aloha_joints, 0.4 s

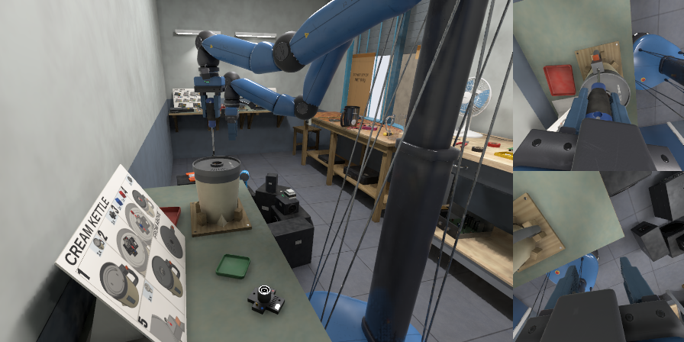R joints 29 13 99 0 -112 -21, 454 -420 244, 0 0 -100, -14 -99 0, 65. L joints -45 56 47 0 -104 -60, 532 -231 366, -1 1 -100, -97 25 1, 33. Torso joints 842. Base. Camera 480 739 507, -10 -93 -35, -99 11 1
[-0.779, 0.972, 0.828, 0.002, -1.814, -1.049, 0.35, 0.500, 0.233, 1.723, 0.002, -1.961, -0.362, 0.70, 0.842, 0.000, 0.000, 0.000]

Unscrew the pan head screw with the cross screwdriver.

[-0.779, 0.968, 0.838, 0.002, -1.816, -1.048, 0.00, 0.500, 0.233, 1.724, 0.002, -1.962, -0.362, 0.70, 0.842, 0.000, 0.000, 0.000]
